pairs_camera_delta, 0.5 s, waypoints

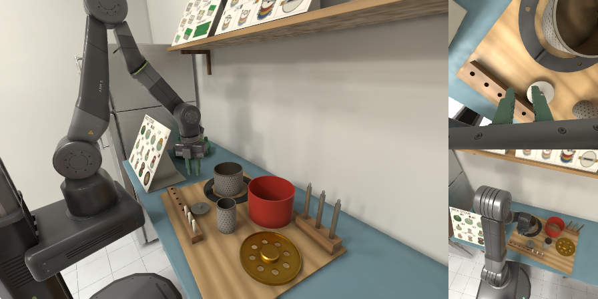R -118 86 802, 4 92 39, 97 6 -24, 24. Base. Camera 520, -4 -92 -39

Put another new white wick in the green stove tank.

position x=-13 y=+85 z=-117 rotation rx=-0.4 ry=+0.0 rz=-0.1 | base forward=+0 left=+0 turn_left=+0.0
